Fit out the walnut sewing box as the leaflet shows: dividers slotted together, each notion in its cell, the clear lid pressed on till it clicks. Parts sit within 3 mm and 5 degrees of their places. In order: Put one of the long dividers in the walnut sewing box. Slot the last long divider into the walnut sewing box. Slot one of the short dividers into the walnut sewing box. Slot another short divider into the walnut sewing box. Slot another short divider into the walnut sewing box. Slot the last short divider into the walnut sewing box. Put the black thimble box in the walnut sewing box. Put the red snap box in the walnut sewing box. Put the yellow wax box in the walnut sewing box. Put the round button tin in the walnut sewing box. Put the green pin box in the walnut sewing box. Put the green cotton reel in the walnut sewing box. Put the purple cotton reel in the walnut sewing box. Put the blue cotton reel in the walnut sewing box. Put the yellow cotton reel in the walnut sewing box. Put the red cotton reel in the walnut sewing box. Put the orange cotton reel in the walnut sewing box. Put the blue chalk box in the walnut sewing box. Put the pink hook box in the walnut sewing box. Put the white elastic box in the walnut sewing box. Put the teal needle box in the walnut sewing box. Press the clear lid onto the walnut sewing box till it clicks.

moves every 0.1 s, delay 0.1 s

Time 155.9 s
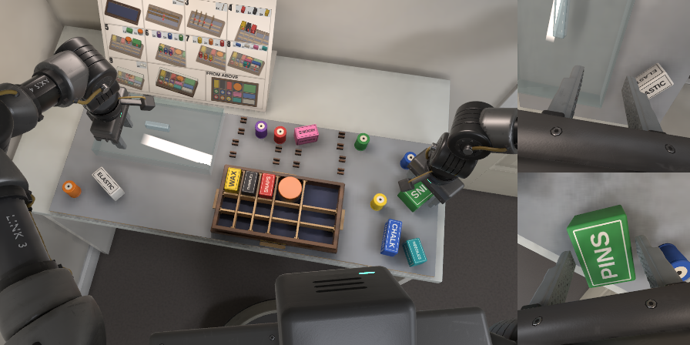C570 R589770338500600500439500580068e633660322 L417749365500600500483500401044e397646317

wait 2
R500500500500500500495
hold
R500500500500500500495
R500500500500500500495
hold
R500499500500500500495
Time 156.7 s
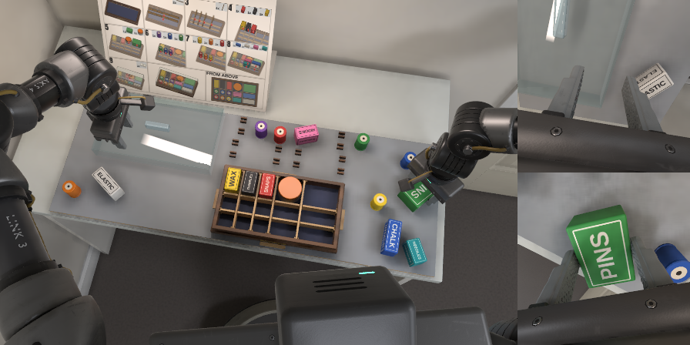C570 R589770338500600500439500580058e633660322 L417749365500600500483500401044e397646317

hold
R500500500500500500495
hold
R500500499500500500495
R500499499500500500504
hold
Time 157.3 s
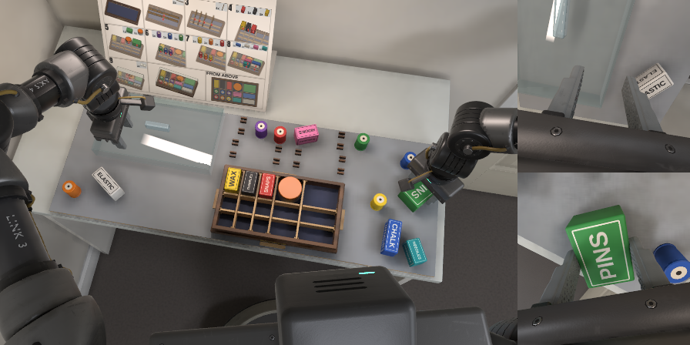C570 R589770338500600500439500580054e633660322 L417749365500600500483500401044e397646317

hold
R500500500
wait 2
R500497500
R500494500
R500489500
R499484500
